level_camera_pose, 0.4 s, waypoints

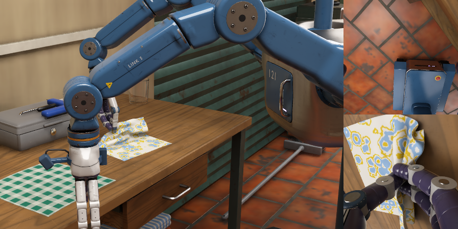R -172 510 1566, 27 90 -35, -55 44 71, 0, tips 0 -5 146, 12 -1 146, -12 3 147. L -160 497 964, 0 100 0, -22 0 98, 126, tips 0 75 145, 12 -74 147, -12 -74 147. Camera 567, 0 29 96, 100 -1 0
R457628641527590465445544571000t500500500i500500500m500500500 L460624491500600500478500598126t500500500i500500500m500500500

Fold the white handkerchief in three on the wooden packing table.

R455626642522594473439535572000t500510495i500495497m500492496
